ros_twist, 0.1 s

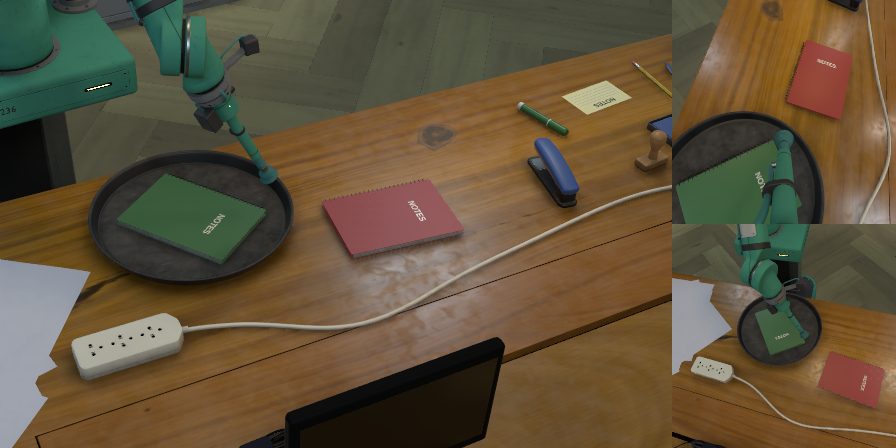R 556 276 101, 6 43 -90, 94 27 19, 40. Camera 1750 -346 1148, -64 41 -65, 51 86 4

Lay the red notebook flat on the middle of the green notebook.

twist: {linear: {x: 0.112, y: 0.209, z: -0.003}, angular: {x: 0.16, y: 0.02, z: 0.00}}
gripper: {position: 0.040}
